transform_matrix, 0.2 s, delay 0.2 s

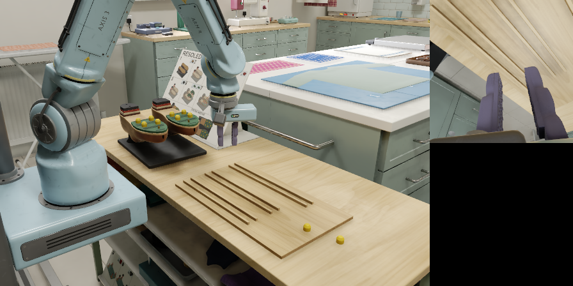R 386 -131 906, 0 0 -100, 87 -49 0, 22. Base. Camera -160 -842 1258, 55 75 -37, 80 -59 -1
matrix: 0.490 0.872 -0.004 0.386 0.872 -0.490 0.002 -0.131 0.000 -0.004 -1.000 0.906; gripper: 0.022
base: 0.000 0.000 0.000

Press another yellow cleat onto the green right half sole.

matrix: 0.498 0.867 -0.004 0.400 0.867 -0.498 0.002 -0.225 -0.001 -0.004 -1.000 0.887
